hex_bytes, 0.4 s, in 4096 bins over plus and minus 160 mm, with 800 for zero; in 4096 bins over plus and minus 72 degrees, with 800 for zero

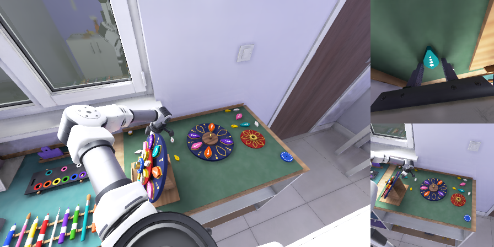R -207 660 505, -46 89 -6, 15 1 -99, 45. Base. Camera 1438, 0 71 71, 100 0 0

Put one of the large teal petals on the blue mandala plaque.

7CF7FD5F88099CE853873800800800
